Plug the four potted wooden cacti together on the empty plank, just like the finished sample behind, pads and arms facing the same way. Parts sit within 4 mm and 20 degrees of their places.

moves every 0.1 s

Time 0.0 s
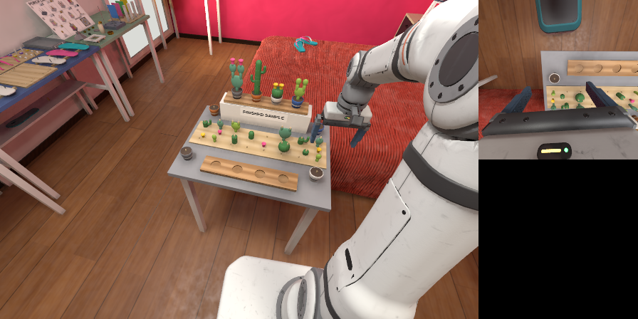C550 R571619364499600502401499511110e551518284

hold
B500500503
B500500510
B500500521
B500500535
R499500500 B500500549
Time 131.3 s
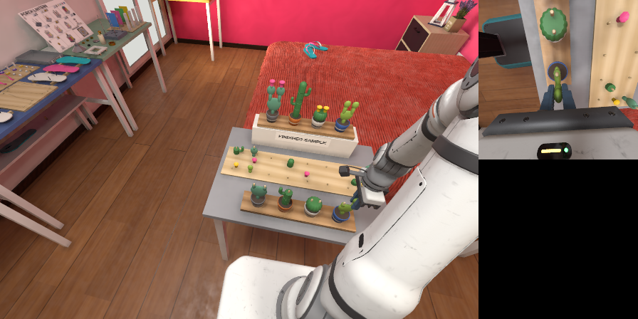C550 R597661335503600501516499599015e567523291

hold
R500500500500500500516
hold
hold
hold
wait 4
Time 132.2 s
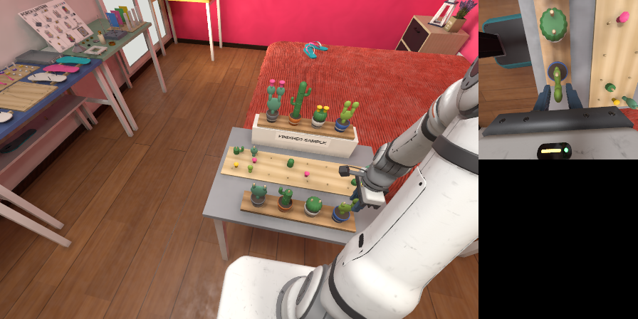C550 R597661335503600501516499599031e567523291

R501497499
R501493499
R500487500
R499482501
R498476502
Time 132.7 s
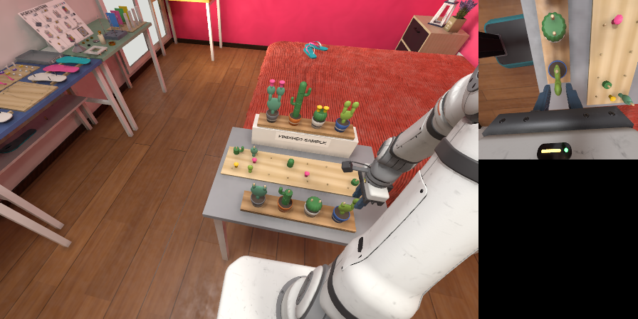C550 R597656335503600501516499599031e564521288

R495474505
R485481516
R475492528
R469499535
R467502536
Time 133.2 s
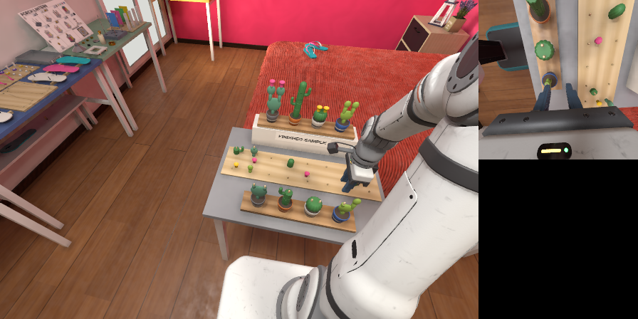C550 R586648347503600501516499599031e558520287

R467505534
R467508533
R466508531
R465507530
R463508527
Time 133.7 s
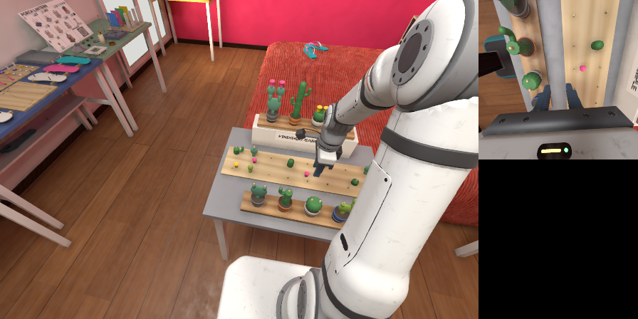C550 R569651362503600500516499599031e554524299

R461509524
R459510522
R458510521
R457510520
R457511519
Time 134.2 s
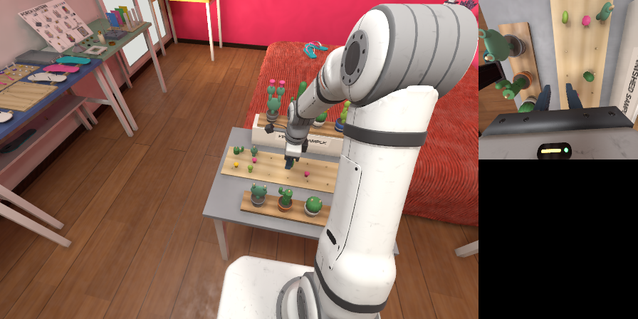C550 R545657375503600500516499599031e545529309

R458512517
R459512516
R459511516
R459511516
R460513517
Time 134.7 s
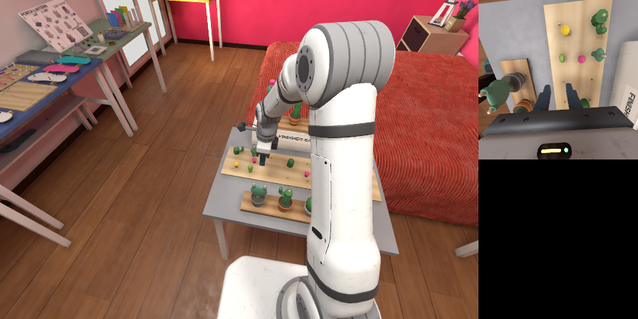C550 R523663384503600501516499599031e534535319

R464515517
R475524512
R487533505
R495536502
R498534501
